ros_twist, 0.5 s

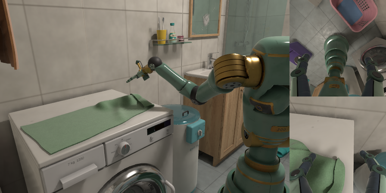R -316 -537 973, -50 -69 -53, -83 55 7, 69, tips 0 -41 97, 0 40 97. L 358 -3 1022, 0 0 -100, 0 -100 0, 83, tips 0 50 96, 0 -49 97. Camera 711 -394 1204, -95 -8 -30, -7 100 -3

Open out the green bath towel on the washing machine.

right_twist: {linear: {x: -0.011, y: 0.011, z: 0.002}, angular: {x: 0.01, y: 0.02, z: -0.02}}
right_gripper: {position: 0.070}
right_thumb: {thumb_x: 0.000, thumb_y: 0.000, thumb_z: 0.000}
right_index: {index_x: 0.000, index_y: 0.000, index_z: 0.000}
left_twist: {linear: {x: 0.000, y: 0.000, z: 0.000}, angular: {x: 0.00, y: 0.00, z: 0.00}}
left_gripper: {position: 0.083}
left_thumb: {thumb_x: 0.000, thumb_y: 0.000, thumb_z: 0.000}
left_index: {index_x: 0.000, index_y: 0.000, index_z: 0.000}
